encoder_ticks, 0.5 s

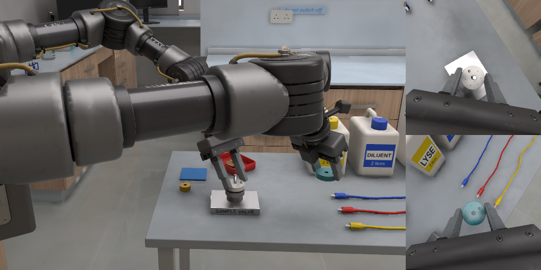R joints 91 12 -97 60 -60 -14 -56, 757 -114 127, 51 11 -86, 20 -98 0, 46. L joints 99 17 -124 86 -27 13 -90, 610 38 71, 13 -51 -85, -97 -24 0, 47. Torso joints 752. Camera 89 -722 537, 46 81 -35, 87 -49 0
3088,2185,948,2732,1369,1890,1415,46,3170,2239,635,3021,1742,2191,1020,47,752

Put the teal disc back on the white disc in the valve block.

3088,2185,948,2733,1369,1889,1415,37,3164,2238,634,3019,1745,2187,1017,61,752
